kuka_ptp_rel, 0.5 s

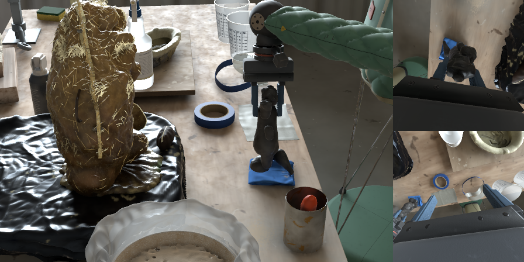R joints 113 20 -87 95 113 -98 77, 703 81 351, 0 0 -100, 0 -100 0, 110. L joints -25 103 34 129 93 -99 132, 547 493 174, 1 26 -97, 100 -5 0, 44. Torso joints 520. Camera 761 1793 911, -3 -86 -52, -100 5 -1

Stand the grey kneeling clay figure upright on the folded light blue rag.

L: PTP_REL {A1 4.46, A2 -6.49, A3 0.05, A4 3.03, A5 -3.99, A6 0.96, A7 -31.72}
L: GRIP(34.1)
